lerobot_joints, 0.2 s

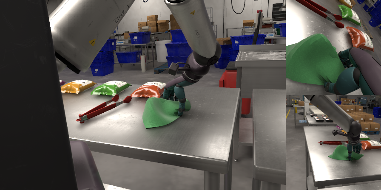R joints 90 46 29 89 26 48 -101, 345 -426 19, 5 2 -100, 97 24 5, 41, tips 16 22 125, 20 76 125, 4 80 124, -12 83 121, -27 85 109. Torso joints 677. Camera -332 -66 297, 90 -33 -27, -36 -93 -7
{"j1.pos": 90.2, "j2.pos": 46.3, "j3.pos": 29.2, "j4.pos": 88.5, "j5.pos": 26.0, "j6.pos": 47.8, "j7.pos": -101.4, "grip.pos": 43, "thumb_x.pos": 15.7, "thumb_y.pos": 21.9, "thumb_z.pos": 124.6, "index_x.pos": 20.3, "index_y.pos": 76.3, "index_z.pos": 125.4, "middle_x.pos": 4.1, "middle_y.pos": 80.0, "middle_z.pos": 124.4, "ring_x.pos": -12.3, "ring_y.pos": 83.1, "ring_z.pos": 121.4, "little_x.pos": -27.1, "little_y.pos": 84.9, "little_z.pos": 109.4, "t1.pos": 677.2}

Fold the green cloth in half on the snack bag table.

{"j1.pos": 91.3, "j2.pos": 46.8, "j3.pos": 29.6, "j4.pos": 88.8, "j5.pos": 26.3, "j6.pos": 48.0, "j7.pos": -102.5, "grip.pos": 8, "thumb_x.pos": 17.0, "thumb_y.pos": 42.1, "thumb_z.pos": 119.1, "index_x.pos": 20.3, "index_y.pos": 59.3, "index_z.pos": 122.4, "middle_x.pos": 4.1, "middle_y.pos": 65.0, "middle_z.pos": 123.4, "ring_x.pos": -12.3, "ring_y.pos": 68.1, "ring_z.pos": 121.4, "little_x.pos": -27.1, "little_y.pos": 69.9, "little_z.pos": 109.4, "t1.pos": 677.0}
